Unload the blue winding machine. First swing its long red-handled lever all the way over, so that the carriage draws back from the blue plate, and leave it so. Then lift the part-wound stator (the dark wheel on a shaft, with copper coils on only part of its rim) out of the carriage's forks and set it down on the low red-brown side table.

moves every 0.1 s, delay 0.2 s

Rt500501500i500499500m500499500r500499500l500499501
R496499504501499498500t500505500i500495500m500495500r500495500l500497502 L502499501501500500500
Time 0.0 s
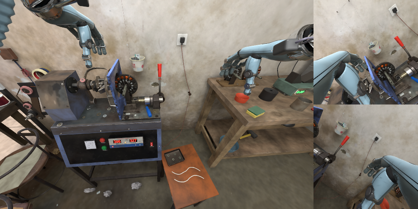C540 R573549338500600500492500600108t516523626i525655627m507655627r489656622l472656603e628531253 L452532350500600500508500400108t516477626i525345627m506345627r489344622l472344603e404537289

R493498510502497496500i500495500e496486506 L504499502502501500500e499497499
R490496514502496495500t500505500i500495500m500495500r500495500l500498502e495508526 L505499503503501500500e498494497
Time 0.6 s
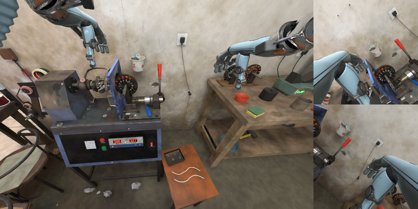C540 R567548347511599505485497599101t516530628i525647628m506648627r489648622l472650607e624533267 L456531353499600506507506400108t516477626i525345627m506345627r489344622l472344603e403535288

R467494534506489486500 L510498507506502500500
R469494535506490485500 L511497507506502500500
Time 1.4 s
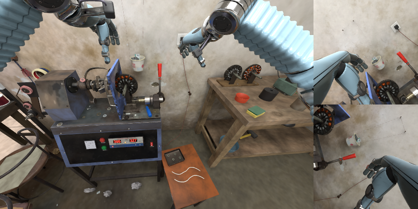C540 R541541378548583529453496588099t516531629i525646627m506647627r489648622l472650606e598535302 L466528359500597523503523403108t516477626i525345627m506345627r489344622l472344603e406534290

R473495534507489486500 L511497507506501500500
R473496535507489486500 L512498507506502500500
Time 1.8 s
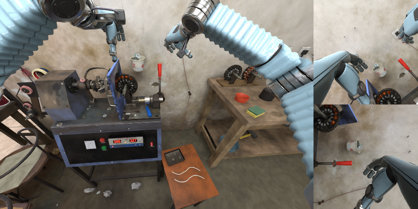C540 R531539392558570543441499581099t516531629i525646627m506647627r489648622l472650606e589534308 L470527363500595531501531405108t516477626i525345627m506345627r489344622l472344603e408535292

R472495534506489486500
R472495533507489486500e468492510
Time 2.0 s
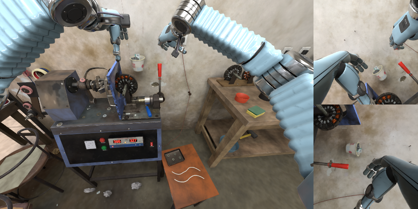C540 R523537402561560552433504574099t516531629i525646627m506647627r489648622l472650606e578532312 L472527364500594534500534406108t516477626i525345627m506345627r489344622l472344603e409536293

R473497533507489486500e468493508 L500500499
R474497534507489487500e466495507
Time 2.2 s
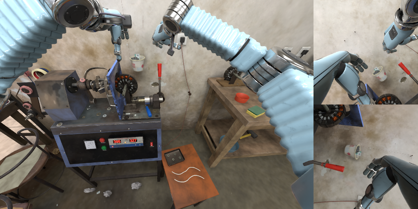C540 R518536407563552557430508571099t516531629i525646627m506647627r489648622l472650606e574531314 L472527365500594534500534406108t516477626i525345627m506345627r489344622l472344603e410536293

R475497534507489487500
R478498531506490488500
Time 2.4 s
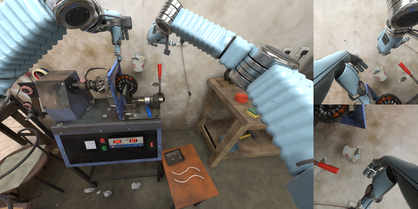C540 R510535417563540566425514564099t516531629i525646627m506647627r489648622l472650606e563529316 L473527365500594534500534406108t516477626i525345627m506345627r489344622l472344603e410537293

R481497526505491489500
R488498516504494494500
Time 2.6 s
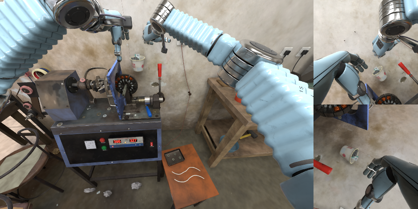C540 R506533423562533571422518560098t516531629i525646627m506647627r489648622l472650606e558528317 L473527365500594534500534406108t516477626i525345627m506345627r489344622l472344603e410536293

hold
R502501502
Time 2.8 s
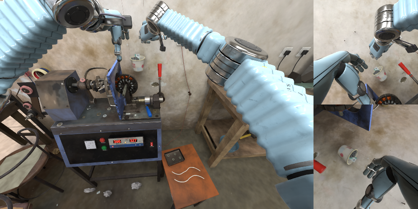C540 R502532428561526575421522557099t516531629i525646627m506647627r489648622l472650606e550527317 L473527365500594534500534406108t516477626i525345627m506345627r489344622l472344603e410536293

R503501501500500500500
hold
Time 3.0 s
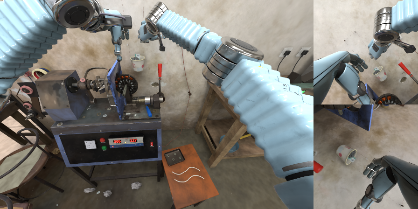C540 R502532429560525576420521556099t516531629i525646627m506647627r489648622l472650606e548527317 L473527365500594534500534406108t516477626i525345627m506345627r489344622l472344603e410536293

hold
R500503501 L500502499
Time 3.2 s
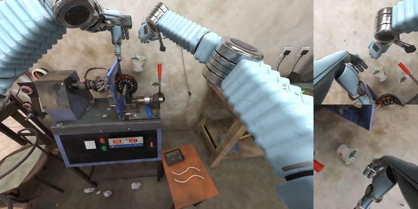C540 R502532429560525576420522556099t516531629i525646627m506647627r489648622l472650606e548527317 L473527365500594534500534406108t516477626i525345627m506345627r489344622l472344603e410536293

R500509502e497511502 L500507499e501513502
R500515502e499519503 L500514499e503522505
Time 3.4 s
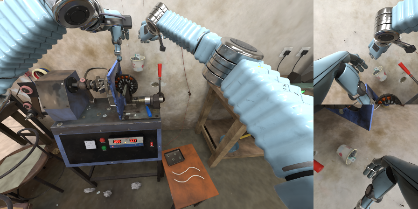C540 R502532429560525576420522556099t516531629i525646627m506647627r489648622l472650606e548527317 L473527365500594534500534406108t516477626i525345627m506345627r489344622l472344603e410536293

R500521501e501526504 L500520500e503528507
R501523501e503529505 L500523501e503530507
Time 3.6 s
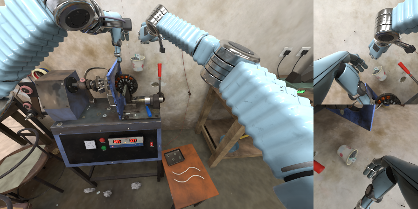C540 R502534429560525576420522556099t516531629i525646627m506647627r489648622l472650606e547529317 L473528364500594534500534406108t516477626i525345627m506345627r489344622l472344603e410539294

R501526500500500500500e504531505 L501526500e503532506
R500524499e504527505 L501524500e502528505
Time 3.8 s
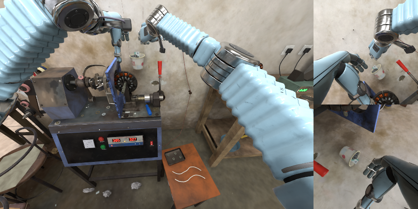C540 R502534428560525576420522556099t516531629i525646627m506647627r489648622l472650606e548528316 L473528363500594534500534406108t516477626i525345627m506345627r489344622l472344603e411538293

R499521500e503525504 L500521500e501525505
R500520500e502525505 L499520500e502525506
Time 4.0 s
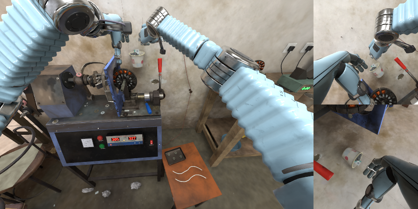C540 R502536427560525576420522556099t516531629i525646627m506647627r489648622l472650606e548530317 L473530362500594534500534406108t516477626i525345627m506345627r489344622l472344603e411541294

R500521500e503525505 L500520500e502525506
R501519500e503524505 L501519500e502523506
